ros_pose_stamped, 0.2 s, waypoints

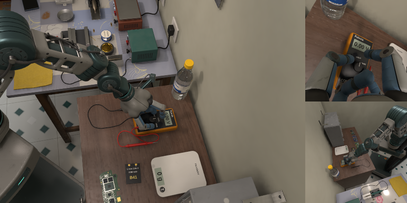R 382 519 54, 52 24 -82, 41 -91 0, 38, tips 0 -20 157, 39 0 158, 0 37 158, 23 0 98. Camera 544 138 923, -20 44 -88, 83 54 8
pose: {position: {x: 0.3818, y: 0.5188, z: 0.0541}, orientation: {x: -0.932, y: -0.200, z: -0.294, w: 0.065}}
gripper: {position: 0.0378}
thumb: {thumb_x: 0.0000, thumb_y: -0.0200, thumb_z: 0.1574}
index: {index_x: 0.0388, index_y: 0.0000, index_z: 0.1576}
middle: {middle_x: 0.0000, middle_y: 0.0368, middle_z: 0.1579}
ring: {ring_x: 0.0234, ring_y: 0.0000, ring_z: 0.0979}

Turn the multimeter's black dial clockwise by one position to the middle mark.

pose: {position: {x: 0.3759, y: 0.5164, z: 0.0854}, orientation: {x: -0.932, y: -0.200, z: -0.294, w: 0.065}}
gripper: {position: 0.0380}
thumb: {thumb_x: 0.0000, thumb_y: -0.0201, thumb_z: 0.1574}
index: {index_x: 0.0389, index_y: 0.0000, index_z: 0.1576}
middle: {middle_x: 0.0000, middle_y: 0.0374, middle_z: 0.1583}
ring: {ring_x: 0.0233, ring_y: 0.0000, ring_z: 0.0979}
